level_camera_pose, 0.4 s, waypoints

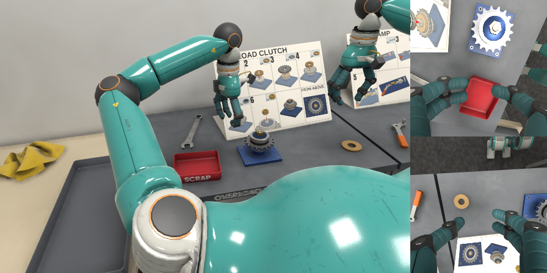R 378 323 661, 0 100 0, -99 0 -16, 43, tips 0 -31 145, 12 29 146, -12 29 146. L 45 377 660, 0 100 -1, 36 0 -93, 32, tips 0 27 130, 12 -23 130, -12 -23 130. Base. Camera 515, -4 54 84, 100 7 0
R595581415500600500401500484043t500500500i500500500m500500500 L511594415500600499536500407032t500500500i500500500m500500500 B500500500

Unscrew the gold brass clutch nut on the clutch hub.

R595581415500600500401500484044i500501500m500501500 L534599415500600500489500401031t500498499i500499501m500499501
